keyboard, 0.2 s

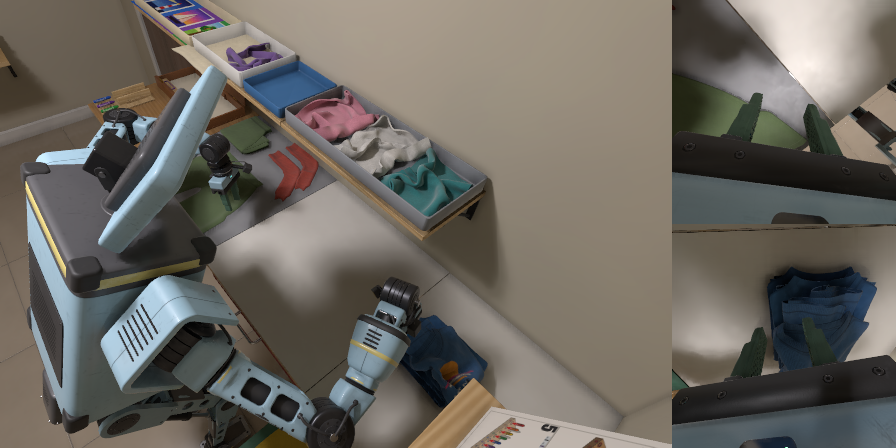R 210 949 438, 20 98 -3, 61 -10 78, 44. L -321 948 918, 11 98 -13, -27 -10 -96, 50. Base. Camera 1831, 3 75 66, 100 -3 0

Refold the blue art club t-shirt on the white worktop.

R> a1 f1 w2 q1
